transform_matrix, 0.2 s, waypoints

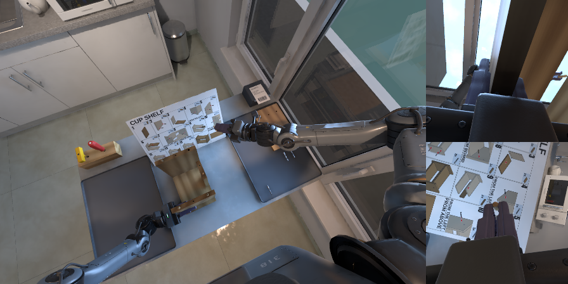R 484 -170 257, 64 59 -48, 30 39 87, 6. L 247 60 128, 0 -100 2, 100 0 0, 20. Base. Camera 209 -21 970, 30 -13 -94, -40 -92 0
right matrix: -0.705 0.296 0.645 0.484 0.705 0.389 0.592 -0.170 -0.076 0.872 -0.483 0.257; gripper: 0.006
left matrix: -0.001 1.000 0.002 0.247 -0.018 0.002 -1.000 0.060 -1.000 -0.001 0.018 0.128; gripper: 0.020
base: 0.000 0.000 0.000

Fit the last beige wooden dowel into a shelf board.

right matrix: -0.757 0.383 0.529 0.488 0.644 0.303 0.703 -0.112 0.109 0.873 -0.476 0.313; gripper: 0.005
left matrix: -0.001 1.000 -0.002 0.248 -0.015 -0.002 -1.000 0.060 -1.000 -0.001 0.015 0.129; gripper: 0.000
base: 0.001 0.000 0.000
